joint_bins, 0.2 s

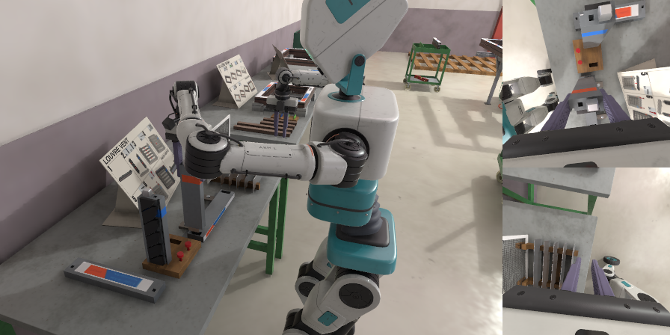R joints 98 91 -92 118 -88 95 -64, 341 -433 185, 0 0 -100, -100 -1 0, 26. L joints 99 31 -86 90 98 -99 -31, 490 142 251, 0 0 -100, 100 -1 0, 66. Torso joints 353. Base. Camera 47 966 772, 26 -84 -47, -95 -30 2

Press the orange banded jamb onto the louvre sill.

128 128 128 128 128 128 128 51 126 128 127 129 127 129 128 111 128 128 128 128
